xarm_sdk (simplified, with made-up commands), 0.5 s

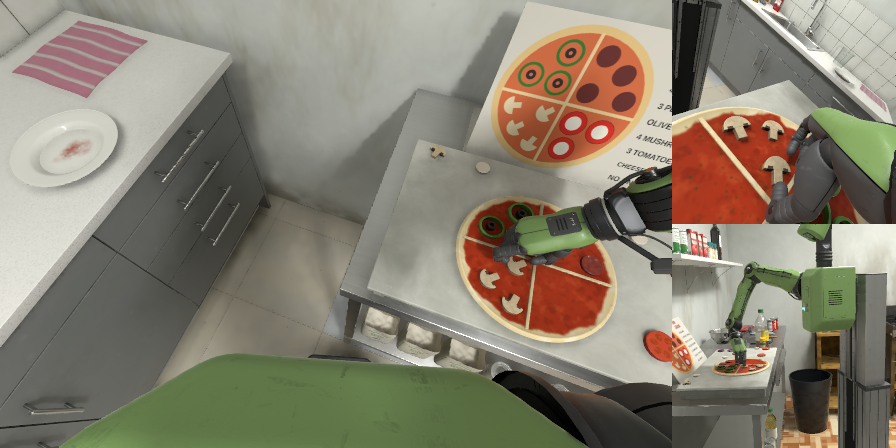R 356 -312 973, -2 3 -100, -2 100 3, 23, tips 17 20 107, 17 73 108, 6 44 74, -10 40 66. Camera 114 3 1538, 47 3 -88, 7 -100 0
arm.set_servo_cartesian([356.4, -311.6, 972.6, 178.3, -1.0, -179.0])
arm.set_gripper_position(206)
arm.move_thumb(16.6, 20.1, 106.7)
arm.move_index(17.0, 73.3, 108.0)
arm.move_middle(6.3, 43.6, 74.0)
arm.move_ring(-9.9, 40.2, 65.6)

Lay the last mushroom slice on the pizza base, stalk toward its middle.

arm.set_servo_cartesian([355.0, -311.4, 1020.3, 178.3, -0.9, -179.0])
arm.set_gripper_position(208)
arm.move_thumb(16.6, 19.5, 106.7)
arm.move_index(17.0, 73.4, 108.0)
arm.move_middle(6.3, 43.6, 74.1)
arm.move_ring(-9.9, 40.0, 65.0)
